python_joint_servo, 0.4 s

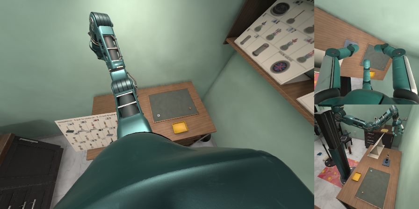R joints -1 67 69 27 -104 109, 722 20 1310, 37 -23 -90, -25 -96 14, 45, tips 0 -31 152, 27 15 152, -26 15 152. Torso joints 834. Base. Camera 99 -25 1714, 48 -19 -86, -36 -93 0
arm.servo_j([-0.009, 1.168, 1.199, 0.468, -1.820, 1.897])
arm.gripper.move(0.045)
arm.move_thumb(0.000, -0.031, 0.152)
arm.move_index(0.027, 0.015, 0.152)
arm.move_middle(-0.026, 0.015, 0.152)
torso.move(0.834)
base.move(0.000, 0.000, 0.000)

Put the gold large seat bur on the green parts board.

arm.servo_j([0.019, 1.213, 1.166, 0.500, -1.833, 2.210])
arm.move_index(0.026, 0.015, 0.153)
